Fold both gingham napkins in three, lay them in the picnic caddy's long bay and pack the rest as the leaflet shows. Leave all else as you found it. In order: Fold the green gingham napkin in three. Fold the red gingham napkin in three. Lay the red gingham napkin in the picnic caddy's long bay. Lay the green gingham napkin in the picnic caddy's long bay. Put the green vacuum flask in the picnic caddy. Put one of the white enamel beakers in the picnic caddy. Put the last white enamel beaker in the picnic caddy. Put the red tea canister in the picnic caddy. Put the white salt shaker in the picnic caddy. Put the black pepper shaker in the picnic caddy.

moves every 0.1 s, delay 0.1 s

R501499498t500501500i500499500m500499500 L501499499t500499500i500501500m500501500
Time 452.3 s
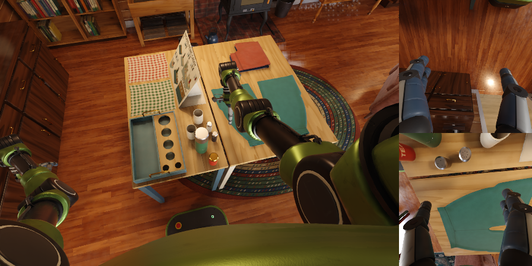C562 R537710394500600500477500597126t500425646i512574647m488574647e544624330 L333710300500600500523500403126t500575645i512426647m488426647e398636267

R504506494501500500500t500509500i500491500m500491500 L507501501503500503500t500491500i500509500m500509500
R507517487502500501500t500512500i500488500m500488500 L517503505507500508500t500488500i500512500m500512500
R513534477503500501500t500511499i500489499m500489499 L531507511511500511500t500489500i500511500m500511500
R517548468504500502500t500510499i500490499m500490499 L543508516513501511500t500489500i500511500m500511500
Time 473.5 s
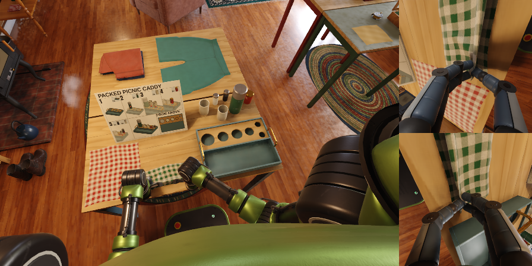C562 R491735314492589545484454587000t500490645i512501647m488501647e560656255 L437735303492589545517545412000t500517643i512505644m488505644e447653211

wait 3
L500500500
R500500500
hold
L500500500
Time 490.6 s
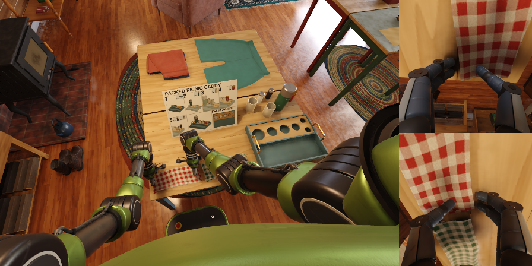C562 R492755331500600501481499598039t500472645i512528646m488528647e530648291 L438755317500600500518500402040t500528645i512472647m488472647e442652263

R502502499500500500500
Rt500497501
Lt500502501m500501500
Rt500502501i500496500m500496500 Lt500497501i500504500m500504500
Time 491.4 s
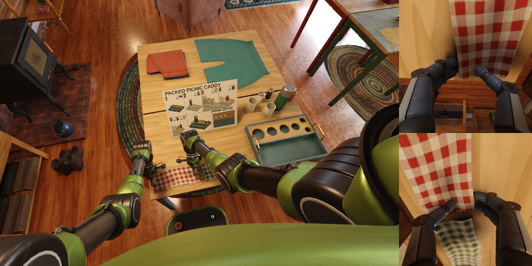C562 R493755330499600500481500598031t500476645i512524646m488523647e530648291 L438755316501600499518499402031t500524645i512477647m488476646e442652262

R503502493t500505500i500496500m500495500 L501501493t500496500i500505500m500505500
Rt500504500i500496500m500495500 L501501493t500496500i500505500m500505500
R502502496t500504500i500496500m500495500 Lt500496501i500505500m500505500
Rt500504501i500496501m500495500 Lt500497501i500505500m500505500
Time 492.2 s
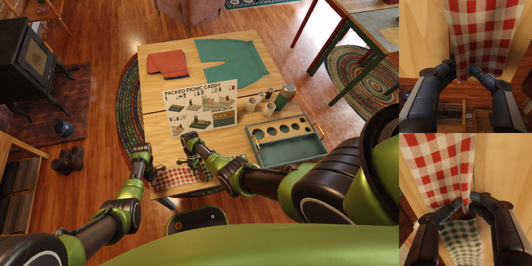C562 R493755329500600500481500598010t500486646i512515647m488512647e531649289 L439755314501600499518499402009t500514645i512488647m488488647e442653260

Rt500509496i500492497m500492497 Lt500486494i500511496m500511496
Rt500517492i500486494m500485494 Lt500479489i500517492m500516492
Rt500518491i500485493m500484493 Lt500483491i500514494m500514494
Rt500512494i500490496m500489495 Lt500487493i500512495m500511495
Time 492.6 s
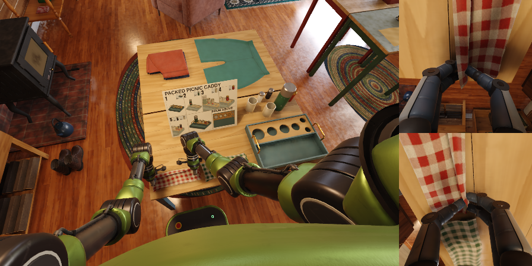C562 R493756328500600500481500598000t500493643i512507645m488506645e531649288 L439756314501600499518499402000t500506642i512493645m488493645e442653259

Rt500510495i500492497m500491496 Lt500489495i500510496m500510496
Rt500509497i500494498m500492497 Lt500490495i500509496m500509496
Rt500508497 Lt500491496m500508497
R501500499t500509496
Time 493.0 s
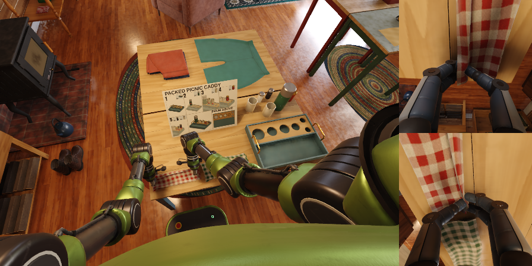C562 R493755328500600500481499598000t500494643i512507645m488506645e531649288 L439755314500600499518499402000t500506643i512493645m488493645e442653259

R501499499t500510496i500492497m500490496 L500499499i500508497
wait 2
R501494498504500501500t500510495 L501494497504500501500
R501487495509500502500 L501487495509500502500
R502477491515500503500 L502478491515500503500t500491496
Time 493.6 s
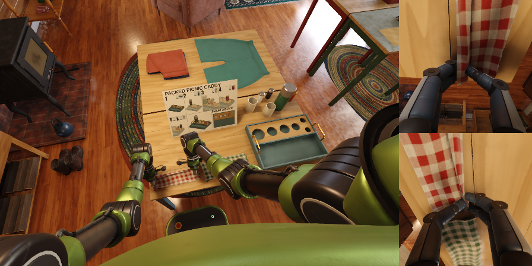C562 R493754327499600504481496598000t500494643i512507645m488506646e534651284 L439754313500600503518503402000t500506643i512493645m488493645e443654254

R504469486518500503500 L503469488519500504500
R505462483521500504500 L503462485522500504500
R504457482523500504500 L503456484523500504500
R504458483522500504500 L502457484521500504500
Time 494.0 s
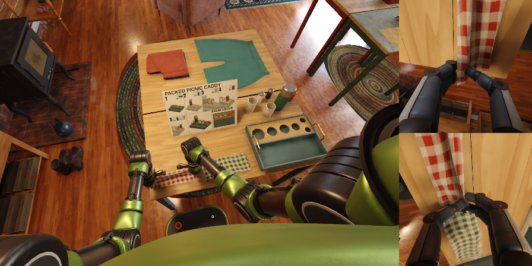C562 R494743324495597525481475595000t500494643i512507645m488506646e547656266 L439743310496597524518525405000t500506643i512493645m488493645e445656232

R503462486519500504500 L502461486519500504500
R502472490513500503500 L501472490514500503500
hold
hold
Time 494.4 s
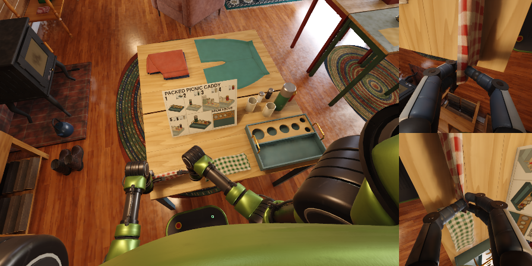C562 R494733321492591541482458589000t500494643i512507645m488506646e556656256 L440733307492591540517541410000t500506643i512493645m488493645e445654217

hold
L500499500
hold
hold
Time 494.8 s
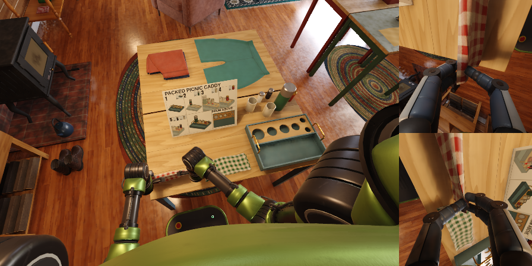C562 R494733321492591541482458589000t500494643i512507645m488506646e557656255 L440733307492591541517542411000t500506643i512493645m488493645e446654216

hold
hold
hold
hold
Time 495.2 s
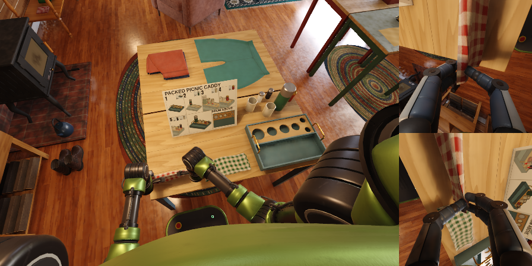C562 R494733321492591541482458589000t500494643i512507645m488506646e557656256 L440733307492591541517542411000t500506643i512493645m488493645e445654216

hold
hold
R505489499503500501500 L504489499502500501500
R510477498506500501500 L509478498505499501500
R516463497509500502500 L515464498508499502500
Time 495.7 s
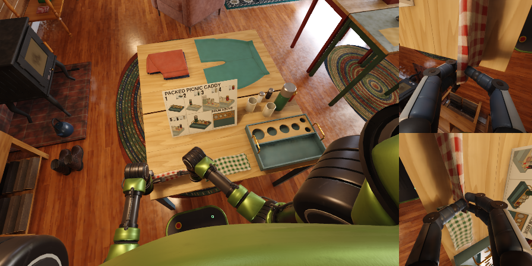C562 R496730321491590543483456588000t500494643i512507645m488506646e559656254 L441730307492590543517544412000t500506643i512493645m488493645e445654214

R522454496510500502500 L521455498510499502500
R531452496510500502500 L530453500511499502500
R540456498510500502500 L540456501510499502500
R550467499508500501500 L550467501508499501500
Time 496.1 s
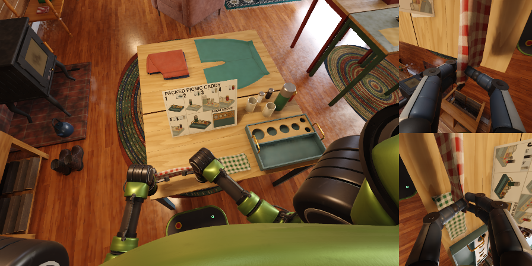C562 R504716321489584553484446583000t500494643i512507645m488506646e567653245 L449716308489584552517554417000t500506643i512493645m488493645e441652208

R557478500 L558478502
R563488501503500500500 L563487502
R567494501 L566493502
R567497501 L565497501
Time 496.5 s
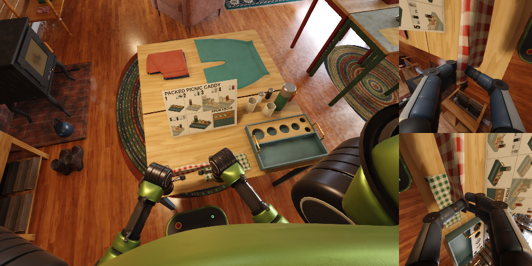C562 R523710321488582556484443580000t500494643i512507645m488506646e570649229 L468710309488582556517557420000t500506643i512493645m488493645e434653214

R563498500 L562498501
R552499500 L552499501
R539499499 L540499501
R524499500 L524500500
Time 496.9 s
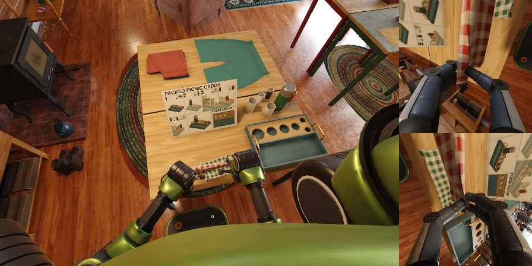C562 R540710322487582556484442580000t500494643i512507645m488506646e558646219 L485710309488582556517557420000t500506643i512493645m488493645e436655224

L512500500
R505500499
hold
hold
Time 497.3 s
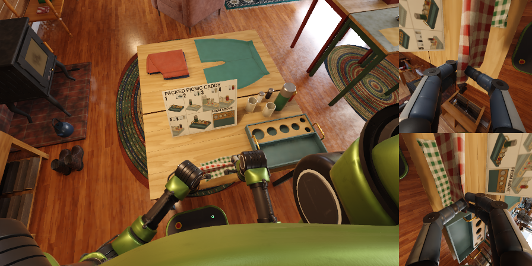C562 R544710321488582557484442580000t500494643i512507645m488506646e556646218 L488710309488582556517557420000t500506643i512493645m488493645e437655226

hold
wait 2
B500496500
B500489500
B500482500
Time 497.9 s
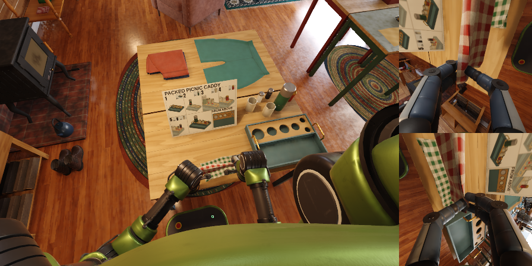C562 R544710321489582557484442580000t500494643i512507645m488506646e558646219 L489710310489582556517557420000t500506643i512493645m488493645e439655227

B501474500
B501467501
B501460501
B501455500
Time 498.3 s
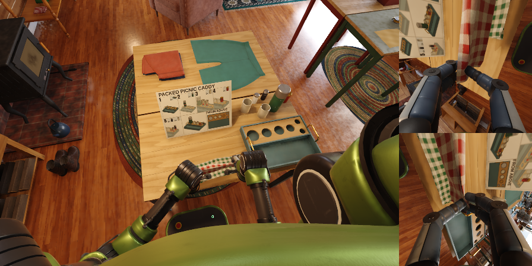C562 R544710322488582557484442580000t500494643i512507645m488506646e559646219 L489710310488582556517557420000t500506643i512493645m488493645e441655227

B501450500
B501445501
B501441501
B501439500
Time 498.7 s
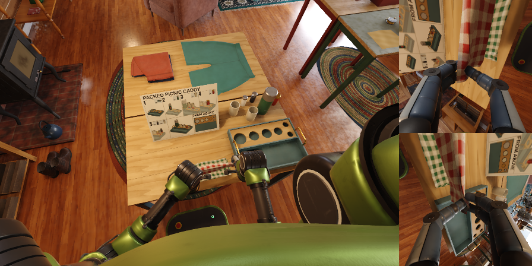C562 R544710321488582557484442580000t500494643i512507645m488506646e560646219 L489710309489582556517557420000t500506643i512493645m488493645e441655227

B502437500
B502435501
B501435501
B501436500
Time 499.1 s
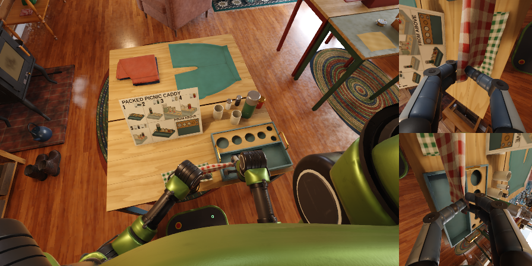C562 R544710321488582557484442580000t500494643i512507645m488506646e560646219 L489710309488582556517557420000t500506643i512493645m488493645e441655227

B502437500
B502439501
B501443501
B501447500
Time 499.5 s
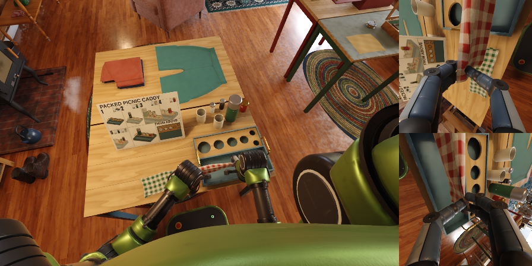C562 R543710321488582557484442580000t500494643i512507645m488506646e558646219 L488710309488582556517557420000t500506643i512493645m488493645e439655227

B501452500
B501458501
B501464501
B501470500
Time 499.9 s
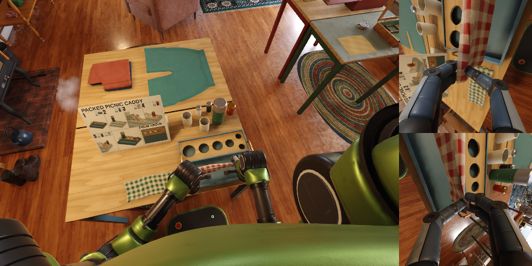C562 R543710321488582557484442580000t500494643i512507645m488506646e557646219 L488710309488582556517557420000t500506643i512493645m488493645e438655226

B500477500
B500485500
B500492500
R498499499
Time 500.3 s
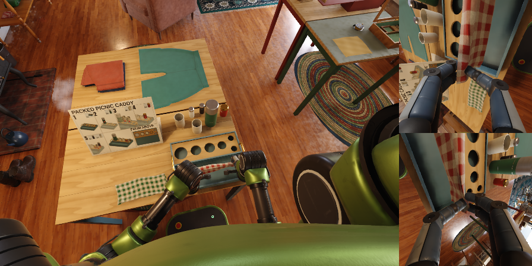C562 R543710321488582557484442580000t500494643i512507645m488506646e555646218 L488710309488582556517557420000t500506643i512493645m488493645e436655226

hold
hold
hold
hold
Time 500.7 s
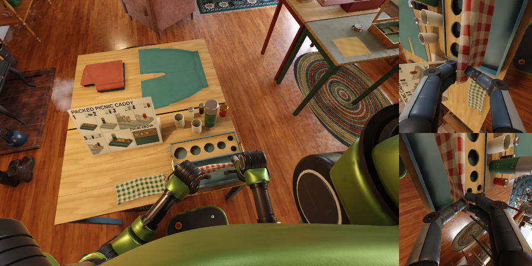C562 R544710322488582557484442580000t500494643i512507645m488506646e557646219 L489710309488582556517557420000t500506643i512493645m488493645e438655226

R502502499 L502502499
R503511493497500499500 L502511494497500499500
R504522485493500499500 L503522488493500499500
R506533479489500498500 L505533481490500498500
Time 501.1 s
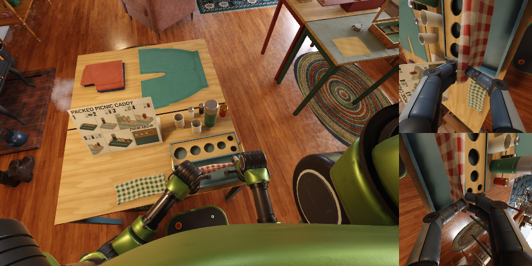C562 R544712320489583555484444581000t500494643i512507645m488506646e556646218 L489712309489583554517556419000t500506643i512493645m488493645e437655226

R508541475487500497500 L507541477487501497500
R508546475486500497500 L508546476486501497500
R508547477485500497500 L508547479485501497500
R504545490485500497500 L504546491485501497500
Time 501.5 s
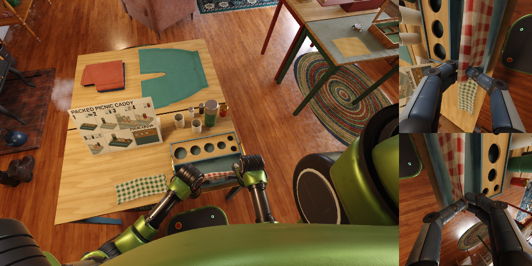C562 R547725313491590543482456588000t500494643i512507645m488506646e555647221 L491725302491590543518544412000t500506643i512493645m488493645e439656228

R500541504485500497500 L500542506485500497500
R496535519487500497500 L496537520487500497500
R494530528488500498500 L495530529489500497500
R494525531490500498500 L494525532490500497500
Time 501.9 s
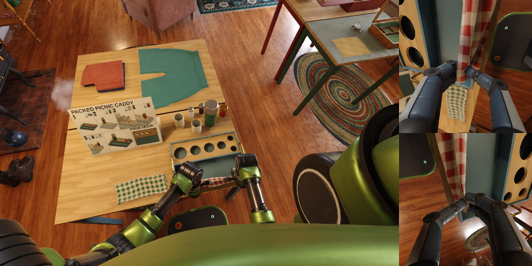C562 R546738314494595529481470594000t500494643i512507645m488506646e554652235 L491738303494596528519529406000t500506643i512493645m488493645e446656237

R494523530491500498500 L494522530491500498500
R495520526492500498500 L494519525492500498500
R495519522492500498500 L495517521493500499500
R496517518493500499500 L495517518493500499500
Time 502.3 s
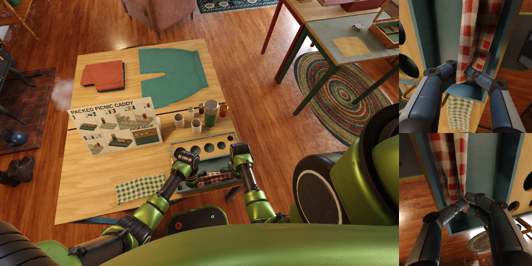C562 R545746322496598519481480596000t500494643i512507645m488506646e553656251 L490746312496598519519519404000t500506643i512494645m488493645e452654249

R496516515494500499500 L496516516494500499500
R497511510496500499500 L497511511
R498506506 L498506506498500499500
hold
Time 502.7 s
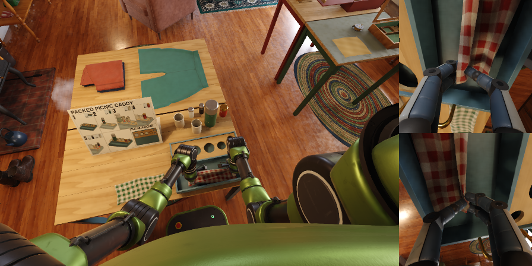C562 R544751327497599513480487597000t500494643i512507645m488506646e552656260 L489751317497599512519513403000t500506643i512494645m488493645e455652257

R500500499
L499499498500500500500
hold
hold
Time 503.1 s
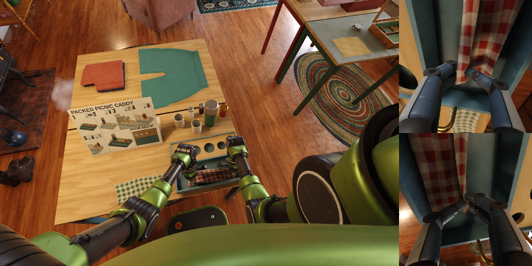C562 R544751328497599512480487597000t500494643i512507645m488506646e552656261 L489751317498599512519512403000t500506643i512494645m488493645e455652258

R499499503 L499500503501500500500
R498498507502500501500t500504498i500497498m500496498 L498499506502500501500t500497498i500503498m500503498
R497497511506500501500t500493501i500506500m500506500 L497498510506500502500t500507501i500493500m500493500
R497496514511500502500t500486502i500513501m500513501 L496497513510500502500t500515503i500487502m500487502
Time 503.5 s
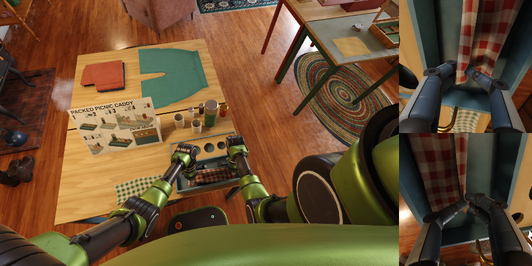C562 R543751329497599513480486597000t500493643i512507645m488506646e551656261 L488751318497599513519513403000t500506643i512493645m488493645e455652258

R497495515514500503500t500484502i500514501m500515501 L496495515514500503500t500515503i500486502m500486502
R497491515515500503500t500490501i500509501m500510501 L497491515515500503500i500491501m500491501
R497482514513500503500 L498482513513500502500m500497500
R497473512509500502500m500501500 L498473512510500502500t500501500
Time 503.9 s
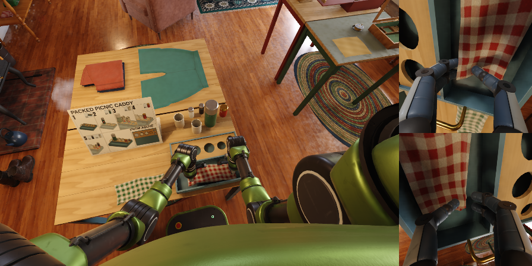C562 R542749334494596527481472594025t500478645i512520646m488520647e552656256 L487749324494596527519527406024t500521645i512480647m488480646e454653254

R497465509504500501500 L498465509504500501500
R497462506500500500500 L499463505500500500500
R498471503498500499500 L499471503498500499500
R499483501
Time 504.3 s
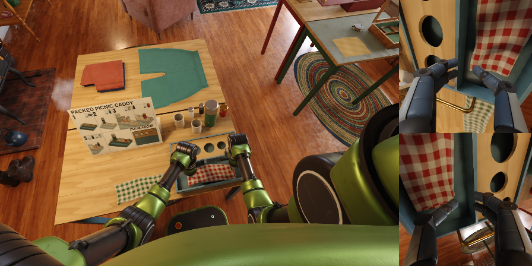C562 R542739338493595532481468593025t500478645i512520646m488520647e552656254 L487739327494595531519532407025t500522645i512479647m488480646e452654251

L499493499499500500500
hold
hold
hold
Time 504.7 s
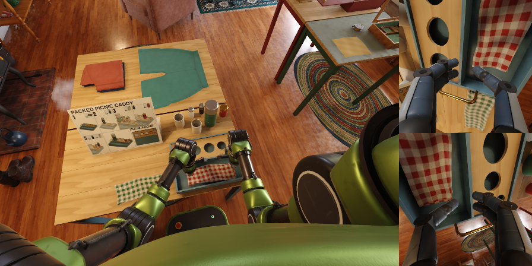C562 R542736338494595530481469593025t500478645i512520646m488520647e552656254 L487736327494595530519531407025t500522645i512479647m488480646e452654251

hold
hold
R499499499
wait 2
R498492498t500493500i500508500m500508500 L499488499t500507500i500493500m500492500
R496484497 L499476499501500499500
R490480495i500506500m500506500 L499465500503500499500t500506500
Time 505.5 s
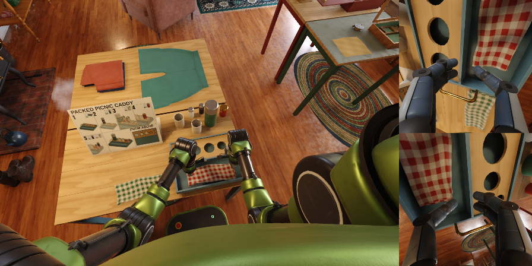C562 R541734337494595530481469593035t500473645i512526646m488526647e552656253 L486733327494595530519531407035t500527645i512475647m488475646e451654250

R483480493 L499460499505501498500
R474483490 L499457498507501497500
R466486488 L498457497507501497500
R460489486 L495455495507500497500
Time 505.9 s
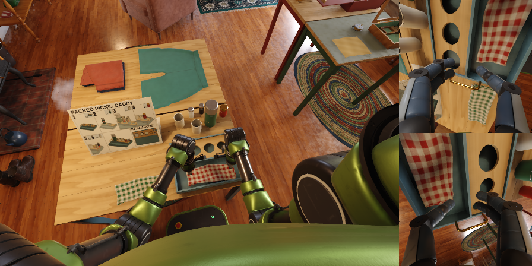C562 R534729335494595530481469593040t500471645i512528646m488528647e554656252 L486720327497593536519536409040t500529645i512472647m488472646e449655244

R456490485501499501500 L490454491507500498500
R455492484 L477459480507500498500
R454493483 L464468470507500499500
R453493483 L451483460504500500500
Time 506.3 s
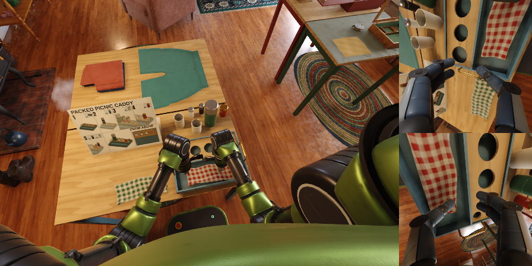C562 R520726331494595531481468593040t500471645i512528646m488528647e555656251 L481707322499590543520543412040t500529645i512472647m488472646e444656234

R451494482 L442497455500499502500
R451494482 L437511457497499504500
R451495483 L435521464496499504500
R452494484 L435531475495499504500
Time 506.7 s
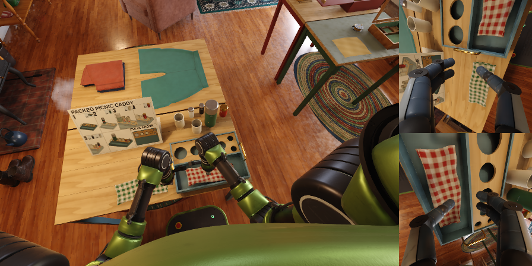C562 R505724326494595532481468593040t500471645i512528646m488528647e556656256 L462708310497591542519542411040t500529645i512472647m488472646e441654218

R452493484500499501500 L435539485494498504500
R454493484 L435544492493498503500
R457493485 L435547495492499503500
R463496486 L438548498494499502500
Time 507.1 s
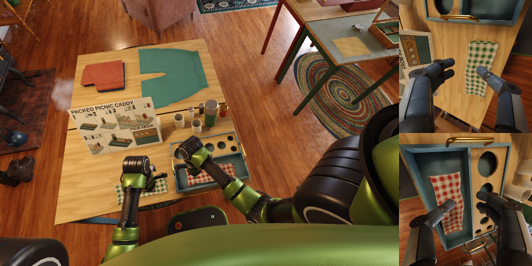C562 R491722321493595532480468592040t500471645i512528646m488528647e553656259 L443719306495593537519537409040t500529645i512472647m488472646e444654215

R470499488 L444547499495499501500
R477503490 L459543500
R483505493 L475535500
R490505495 L488524500
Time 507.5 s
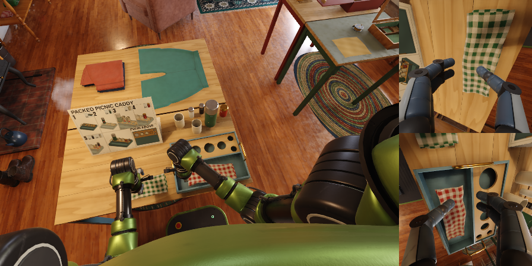C562 R481723318493595532480468593040t500471645i512528646m488528647e549656263 L426735306494595532520532407040t500529645i512472647m488472646e448655223

hold
hold
hold
hold
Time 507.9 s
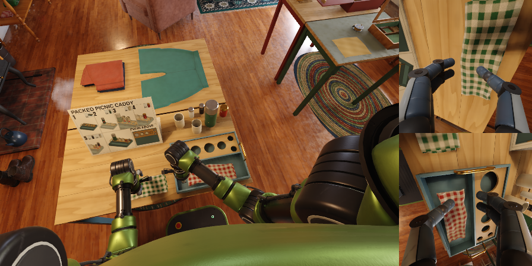C562 R480723317493595531480468593040t500471645i512528646m488528647e548656263 L425739306493595532520532407040t500529645i512472647m488472646e447655225

hold
hold
R501500500
R501500500501500500500 L502499500
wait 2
R501499499
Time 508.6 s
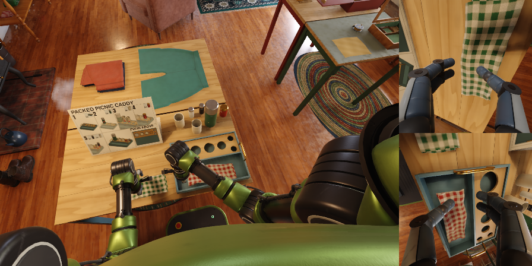C562 R480724317493594532480467592040t500471645i512528646m488528647e548656263 L425738306493595532520532407040t500529645i512472647m488472646e447655225

hold
hold
B500504500
B500514498
B500528497
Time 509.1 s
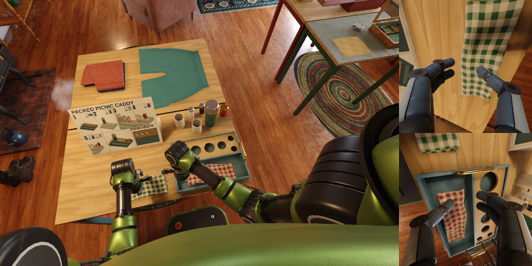C562 R479723317492594532480467592040t500471645i512528646m488528647e546656263 L424738306493595531520532407040t500529645i512472647m488472646e445655224

L496501498 B500540496
B501548495
B501550494
B501547494
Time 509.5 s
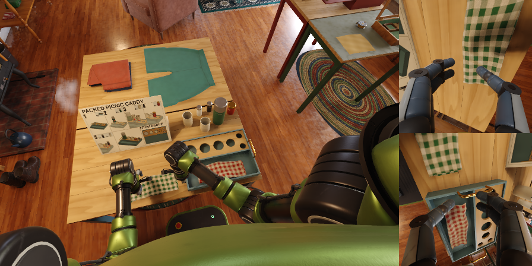C562 R480723317493594532480467592040t500471645i512528646m488528647e548656264 L425739306493595532520532408040t500529645i512472647m488472646e448655225

B500538495
B500526497
B500511499
hold
